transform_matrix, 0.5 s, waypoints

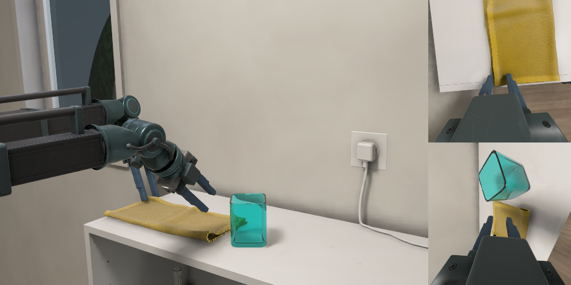R 692 400 1040, 52 52 -68, -48 -48 -73, 30. L 563 671 976, 23 -24 -94, -71 -70 0, 30. Camera 606 -622 1362, 10 98 -19, 99 -11 -3
right matrix: 0.709 -0.480 0.516 0.692 -0.705 -0.481 0.521 0.400 -0.002 -0.733 -0.680 1.040; gripper: 0.030
left matrix: 0.666 -0.709 0.230 0.563 -0.669 -0.705 -0.236 0.671 0.329 0.003 -0.944 0.976; gripper: 0.030

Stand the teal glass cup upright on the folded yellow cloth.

right matrix: 0.709 -0.481 0.515 0.692 -0.705 -0.481 0.521 0.400 -0.003 -0.733 -0.681 1.040
left matrix: 0.555 -0.621 0.553 0.558 -0.667 -0.730 -0.152 0.670 0.498 -0.285 -0.819 1.007
